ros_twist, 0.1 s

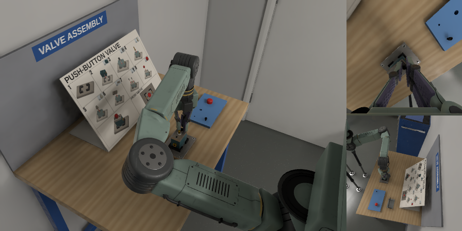R 632 -243 944, 0 0 -100, -68 -73 -1, 8. Base. Camera 340 411 1628, 33 -67 -67, -88 -47 3

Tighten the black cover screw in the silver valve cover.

twist: {linear: {x: -0.005, y: -0.010, z: -0.001}, angular: {x: 0.00, y: 0.00, z: -2.15}}
gripper: {position: 0.000}
cmd_vel: {linear: {x: 0.000, y: 0.000}, angular: {z: 0.00}}
